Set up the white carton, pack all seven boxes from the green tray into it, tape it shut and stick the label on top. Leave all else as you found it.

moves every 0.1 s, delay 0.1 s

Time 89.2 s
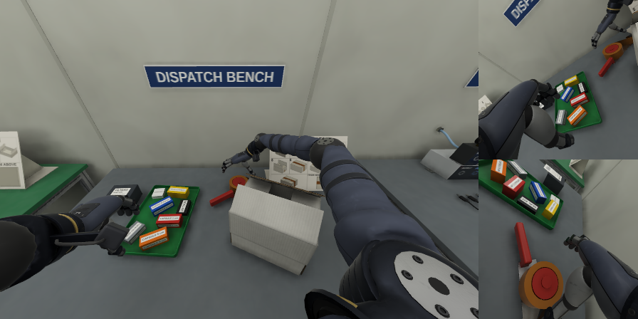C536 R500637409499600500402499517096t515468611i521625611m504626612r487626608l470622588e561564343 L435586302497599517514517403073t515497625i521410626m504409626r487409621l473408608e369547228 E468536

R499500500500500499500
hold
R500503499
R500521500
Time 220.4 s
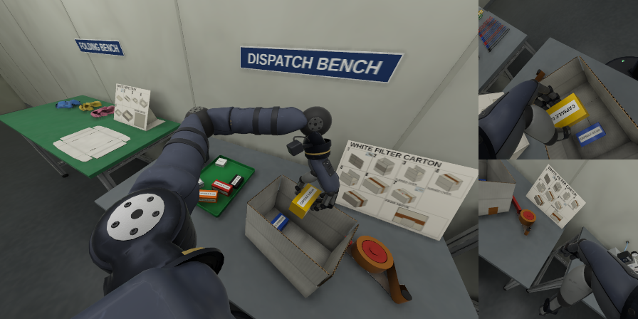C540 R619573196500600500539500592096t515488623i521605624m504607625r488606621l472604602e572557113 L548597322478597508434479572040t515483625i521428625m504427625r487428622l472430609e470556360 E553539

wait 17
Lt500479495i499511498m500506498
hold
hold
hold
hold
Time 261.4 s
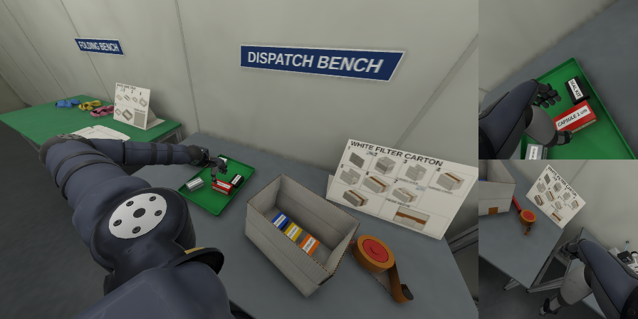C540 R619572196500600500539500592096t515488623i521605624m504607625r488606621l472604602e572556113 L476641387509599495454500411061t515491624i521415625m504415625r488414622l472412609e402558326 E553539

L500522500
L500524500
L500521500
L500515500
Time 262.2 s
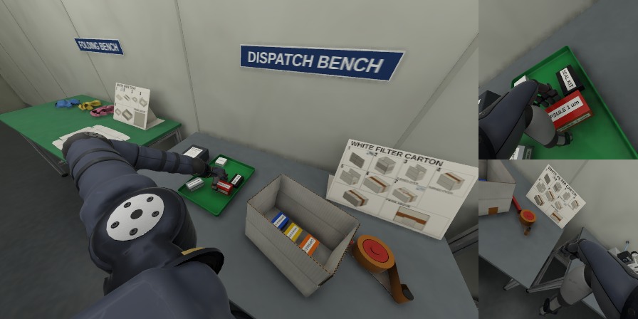C540 R619572196500600500539500592096t515488623i521605624m504607625r488606621l472604602e572556113 L476654387509599495454500411063t515492624i521415625m504414625r488414622l472411609e406560331 E553539

hold
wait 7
Lt500495500i500505500m500505500r500505500l500505500
hold
Lt500495500i500505500m500505500r500505500l500505500
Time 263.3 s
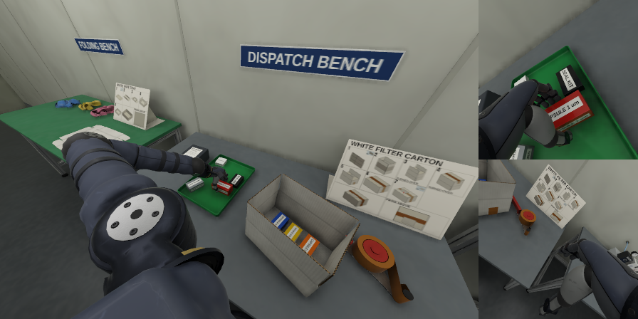C540 R619572196500600500539500592096t515488623i521605624m504607625r488606621l472604602e572556113 L476654387509599495454500411055t515489624i521418625m504418625r488417622l472416609e406560331 E553539

Lt500496500i500505500m500505500r500505500l500505500
Lt500496500i500505500m500505500r500505500l500505500
Lt500496500i500505500m500505500r500505500l500505500
Lt500496500i500505500m500505500r500505500l500505500
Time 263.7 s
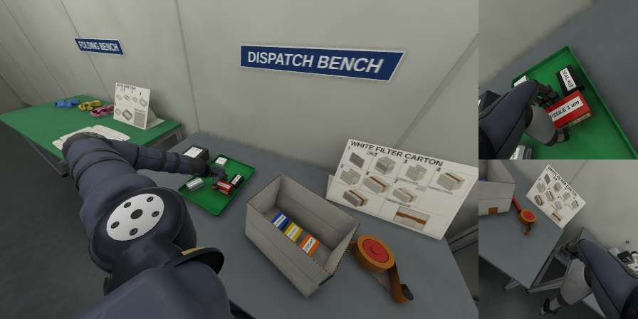C540 R619572196500600500539500592096t515488623i521605624m504607625r488606621l472604602e572556113 L476654387509599495454500411045t515484624i521424625m504424625r488423622l472422609e406560331 E553539

Lt500496500i500505500m500505500r500505500l500505500
Lt500501500i500501500m501500500r500506500l500505500
Lt500492499i500503499m500500499
Lt501484497i500506498m500502499r500502499
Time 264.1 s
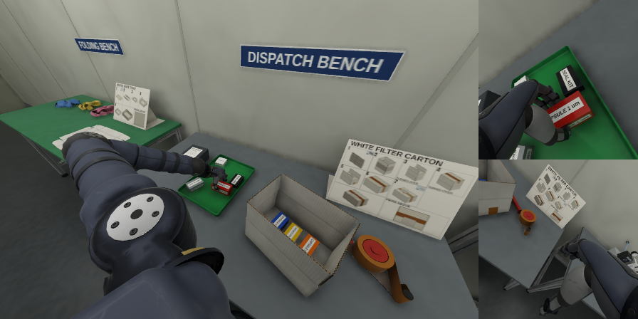C540 R619572196500600500539500592096t515488623i521605624m504607625r488606621l472604602e572556113 L476654387509599495454500411043t515484624i521427625m504426625r488428622l473428609e406560331 E553539

Lt501478496i500510498m500505499r500504499
L500490500t501480496
L501470499500501500500t500480496i500512498m500506499l500502500
L504458495500504500500
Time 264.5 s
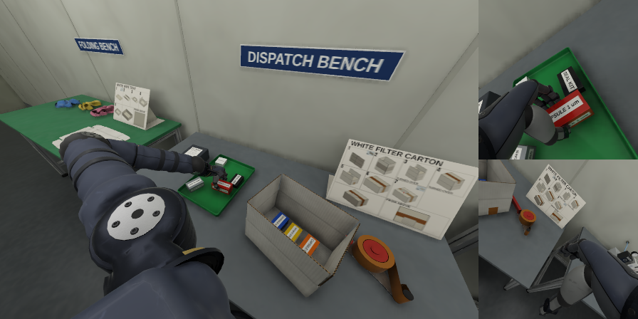C540 R619572196500600500539500592096t515488623i521605624m504607625r488606621l472604602e572556113 L476648387509599495453500412039t516482624i521427625m504427625r487428622l473429609e404558329 E553539

L511458490500510500500m500505499
L516462486500514500500e494492491
L519466483500516500500e495495492
Re499498500 L520467483500518499500e497496496
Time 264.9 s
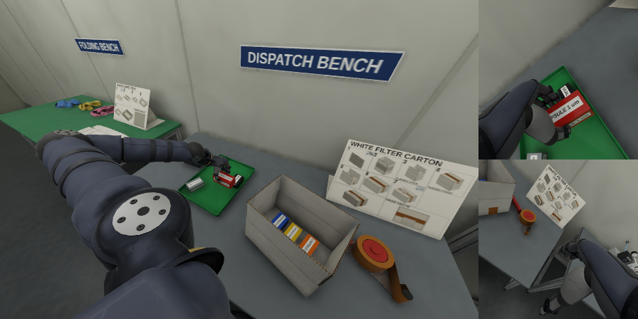C540 R619573196500600500539500592096t515488623i521605624m504607625r488606621l472604602e571556113 L482632381508600494437500422039t516482624i521427625m504428625r487429622l472429609e400555324 E553539

L520467482499518500500e499497497
L520467482500518500500
L521467482500518500500
L521466482500518500500
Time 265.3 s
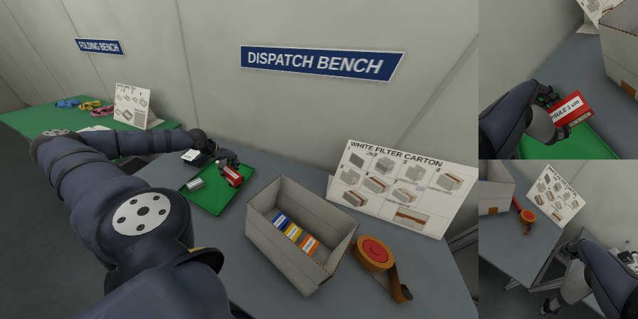C540 R619572196500600500539500592096t515488623i521605624m504607625r488606621l472604602e572556113 L491617373506600492418500442039t516482624i521427625m504428625r487429622l472429609e400554324 E553539

L520468482499518500500
L520469482499518500500
L521471482500518500500
L521474481500517500500
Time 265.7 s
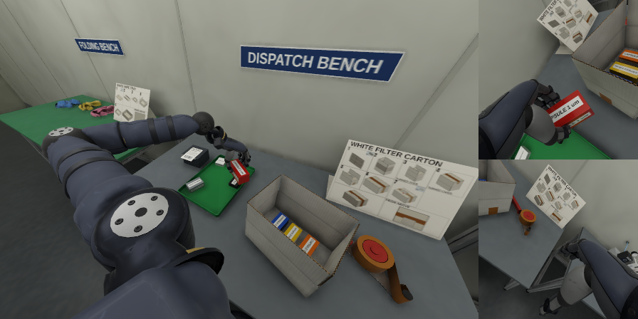C540 R620572196500600500539500592096t515488623i521605624m504607625r488606621l472604602e572556113 L500603365503600491406500467039t516482624i521427625m504428625r487429622l472429609e404555329 E553539

L522478481499517500500t498480496
L523482480499518500500
L524485480500518499500
L525488479500517499500
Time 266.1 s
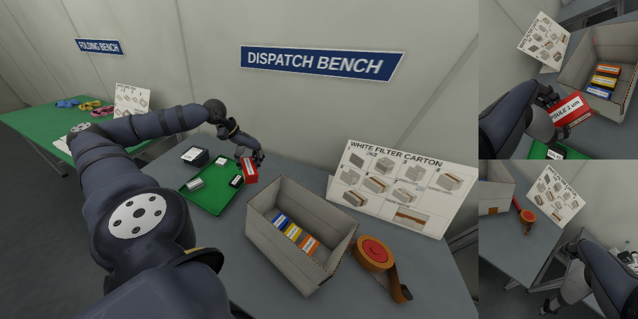C540 R619572196500600500539500592096t515488623i521605624m504607625r488606621l472604602e572556113 L510594356501600490400500494039t515482624i521428625m504428625r487429622l472429609e411555337 E553539

L525492478499517500500
L526496478499518500500
L527500478500518500500
L527502477500517500500
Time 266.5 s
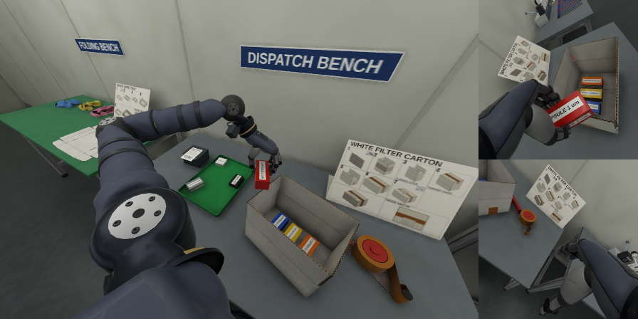C540 R619572196500600500539500592096t515488623i521605624m504607625r488606621l472604602e572556113 L521593346498599490402500522039t515482624i521428625m504428625r487429622l472429609e422556346 E553539

L527502477500517500500
Re501500500 L527501477500518500500e534498518
L527501477500518500500e536497516
L527502477500517500500e538499514
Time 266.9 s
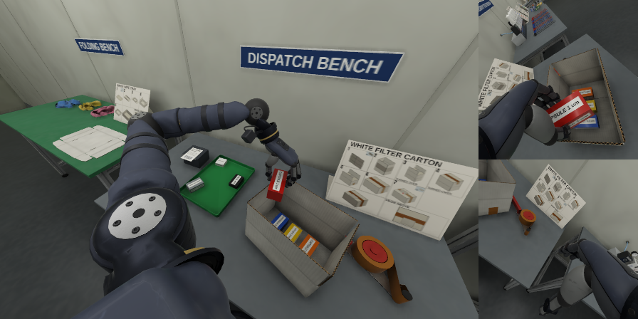C540 R619573196500600500539500592096t515488623i521605624m504607625r488606621l472604602e572557113 L533594335495599491412500547039t515482624i521428625m504428625r487429622l472429609e438556354 E553539

Re501501500 L527503477499517500500e539500513
L527502477499517499500
L527501477500518499500
L521502481500514500500
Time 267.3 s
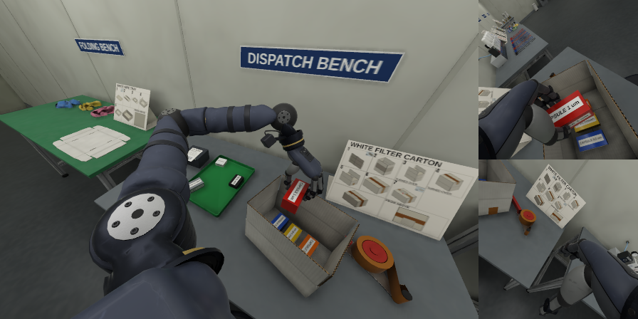C540 R619573196500600500539500592096t515488623i521605624m504607625r488606621l472604602e572557113 L545595325493599492428500569039t515482624i521428625m504428625r487429622l472429609e456556359 E553539

L511501490500507500500
hold
hold
hold
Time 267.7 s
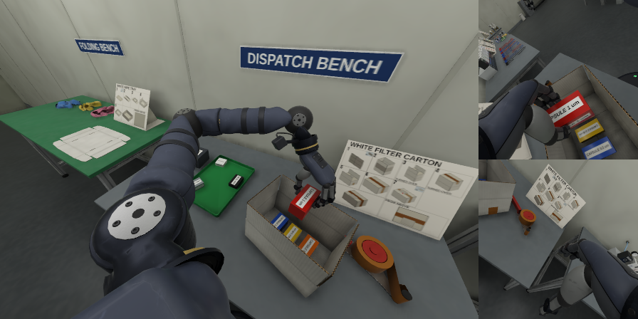C540 R620573196500600500539500592096t515488623i521605624m504607625r488606621l472604602e572557113 L548595322492599493433500574039t515482624i521428625m504428625r487429622l472429609e461557360 E553539

hold
hold
hold
L500500500
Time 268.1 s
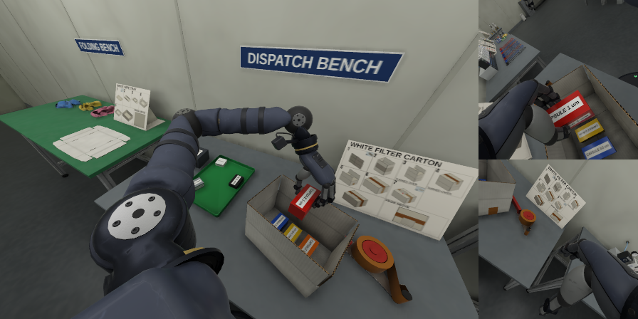C540 R619573196500600500539500592096t515488623i521605624m504607625r488606621l472604602e572557113 L548595322492599493432500574039t515482624i521428625m504428625r487429622l472429609e461557360 E553539

hold
hold
hold
hold
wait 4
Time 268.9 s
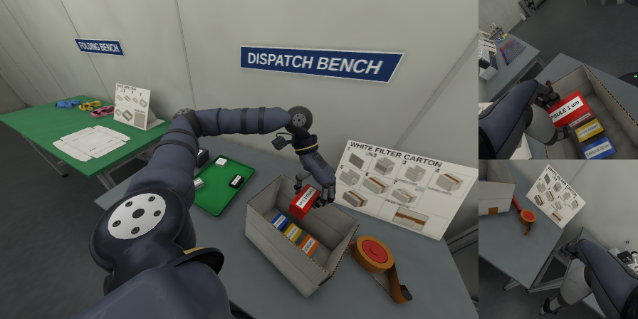C540 R619573196500600500539500592096t515488623i521605624m504607625r488606621l472604602e572557113 L548595322492599493432500574039t515482624i521428625m504428625r487429622l472429609e461557360 E553539

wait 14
Li499511498m501505498r501504499l501501500
hold
hold
hold
hold
L500519500
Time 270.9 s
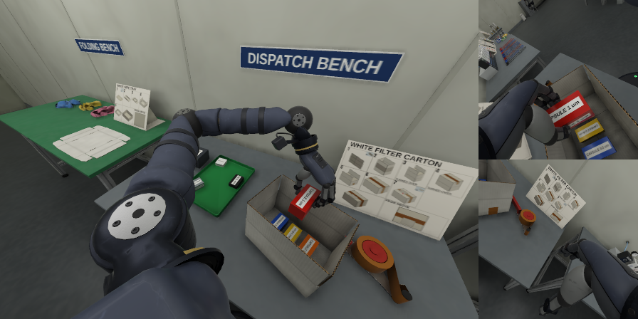C540 R619573196500600500539500592096t515488623i521605624m504607625r488606621l472604602e572557113 L548595322492599493432500574039t515482624i521428625m505428624r488429622l473429609e461557359 E553539

L500539500500501500500
L499546499500502500500e499511500
Re501499500 L500545499500502500500
L500544499500502500500
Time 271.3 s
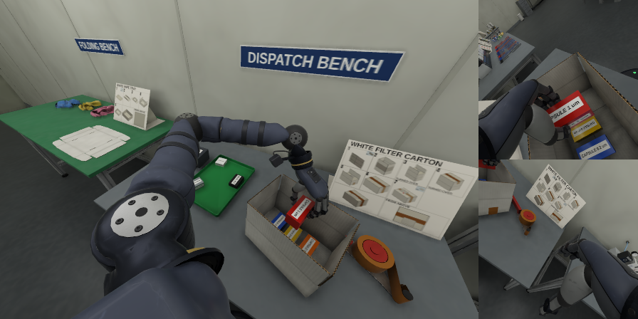C540 R619572196500600500539500592096t515488623i521605624m504607625r488606621l472604602e572557113 L548613322492599493434500575039t515482624i521428625m505428624r488429622l473429609e461561359 E553539

L500545499500502499500
L499546500500502499500
L499544500
L500538499501501500500
